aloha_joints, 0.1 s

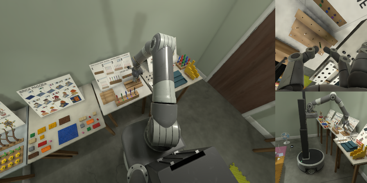R joints 24 62 21 87 -44 36 54, 683 -100 878, 10 -1 -99, 67 -74 8, 14, tips 0 -19 176, 30 125 157, 0 18 178, -30 123 159. Torso joints 912. Base. Head -20 58. Camera 5 133 1767, 50 -18 -85, -34 -94 0
[0.418, 1.079, 0.362, 1.521, -0.769, 0.632, 0.936, 0.09, 0.000, -0.019, 0.176, 0.030, 0.125, 0.157, 0.000, 0.018, 0.178, -0.030, 0.123, 0.159, 0.912, 0.000, 0.000, 0.000, -0.347, 1.013]

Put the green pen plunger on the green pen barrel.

[0.416, 1.078, 0.360, 1.524, -0.769, 0.625, 0.942, 0.09, 0.000, -0.019, 0.176, 0.030, 0.124, 0.157, 0.000, 0.017, 0.178, -0.030, 0.125, 0.157, 0.912, 0.000, 0.000, 0.000, -0.347, 1.013]
